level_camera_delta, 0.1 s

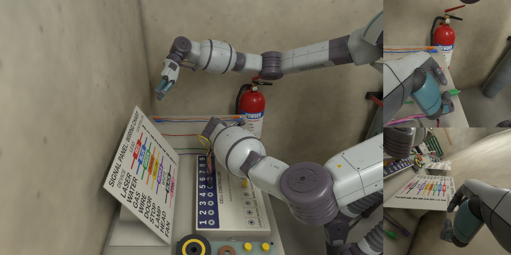R -155 514 973, -53 79 -30, 5 -33 -94, 8, tips 24 38 133, 26 79 135, 9 54 93. L 228 737 939, 63 78 -1, 0 -1 -100, 8, tips 24 -38 133, 26 -78 135, 9 -55 92. Base. Camera 761, -2 56 83, 100 3 0

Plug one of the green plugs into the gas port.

R500500500500500500501t500500500i500500500m500500500 L511507501501498500501t499499500i500500500m500500500 B500500500
